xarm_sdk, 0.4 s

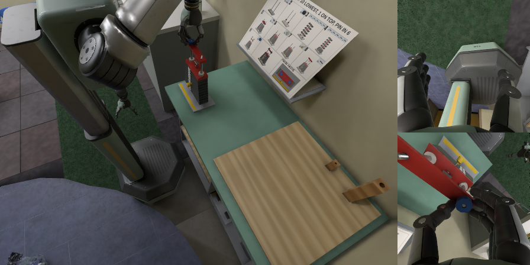R 432 91 1148, -2 1 -100, -73 69 2, 32, tips 0 -24 145, 23 20 146, 0 26 147, -23 17 145. L -21 364 470, -17 -12 -98, 96 -25 -13, 126, tips 0 76 145, 23 -74 147, 0 -74 147, -23 -74 147. Base. Camera 103 -677 1701, 23 46 -86, 91 -42 2
right.set_servo_cartesian([432.0, 91.2, 1148.0, 178.9, -0.3, -133.3])
right.set_gripper_position(217)
right.move_thumb(0.0, -23.9, 144.7)
right.move_index(23.0, 19.9, 146.3)
right.move_middle(0.0, 26.0, 147.4)
right.move_ring(-23.0, 16.6, 145.4)
left.set_servo_cartesian([-21.0, 364.3, 470.1, -172.2, 9.2, 76.7])
left.set_gripper_position(850)
left.move_thumb(0.0, 75.7, 144.9)
left.move_index(23.0, -74.1, 146.5)
left.move_middle(0.0, -74.1, 146.5)
left.move_ring(-23.0, -74.1, 146.5)
base.move(0.0, 0.0, 0.0)

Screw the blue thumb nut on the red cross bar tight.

right.set_servo_cartesian([432.0, 91.5, 1147.5, 179.0, -0.3, -134.0])
right.set_gripper_position(277)
right.move_thumb(0.0, -30.3, 144.8)
right.move_index(23.0, 27.5, 147.1)
right.move_middle(0.0, 27.7, 146.9)
right.move_ring(-23.0, 28.8, 146.6)
left.set_servo_cartesian([-20.8, 364.6, 470.1, -172.2, 9.3, 76.7])
base.move(0.1, 0.1, 0.0)
